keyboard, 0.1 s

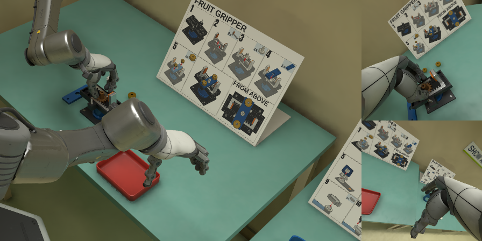R 55 876 723, 0 100 0, 89 0 46, 104, tips 9 -10 133, 25 112 135, 7 113 135, -11 113 131. L -143 1032 1140, 0 100 0, -69 0 -72, 30, tips 15 -28 135, 25 -74 135, 7 -74 135, -10 -43 71. Base. Camera 1132, 6 70 71, 100 -9 0

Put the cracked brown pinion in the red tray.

L> f1
